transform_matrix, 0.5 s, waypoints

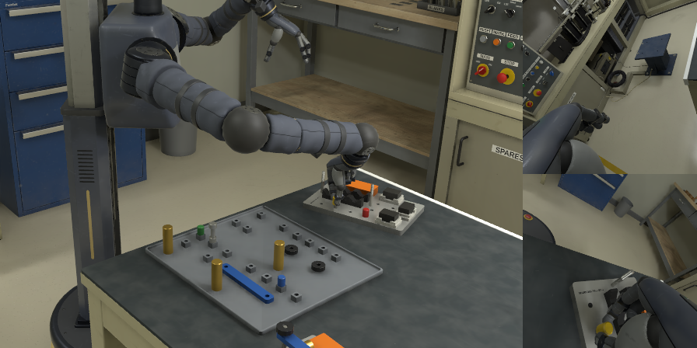R 525 -216 40, 2 0 -100, -21 98 -1, 4, tips 17 33 124, 17 59 125, 6 46 63, -10 43 56, -22 41 51. L 422 293 256, 0 0 -100, -100 0 0, 96, tips 15 12 123, 21 -106 124, 4 -106 125, -12 -107 122, -28 -104 102. Base. Camera 275 -1794 802, 4 91 -41, 100 -3 3
right matrix: -0.977 -0.212 0.023 0.525 -0.212 0.977 -0.001 -0.216 -0.022 -0.006 -1.000 0.040; gripper: 0.004; thumb: 0.017 0.033 0.124; index: 0.017 0.059 0.125; middle: 0.006 0.046 0.063; ring: -0.010 0.043 0.056; little: -0.022 0.041 0.051
left matrix: 0.001 -1.000 0.000 0.422 -1.000 -0.001 0.000 0.293 0.000 0.000 -1.000 0.256; gripper: 0.096; thumb: 0.015 0.012 0.123; index: 0.021 -0.106 0.124; middle: 0.004 -0.106 0.125; ring: -0.012 -0.107 0.122; little: -0.028 -0.104 0.102
base: 0.000 0.000 0.000

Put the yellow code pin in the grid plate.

right matrix: -0.977 -0.211 0.022 0.526 -0.212 0.977 -0.002 -0.216 -0.021 -0.006 -1.000 0.030; gripper: 0.000; thumb: 0.018 0.048 0.119; index: 0.019 0.044 0.119; middle: 0.006 0.045 0.063; little: -0.021 0.041 0.051
left matrix: 0.000 -1.000 0.000 0.423 -1.000 0.000 -0.001 0.293 0.001 0.000 -1.000 0.256
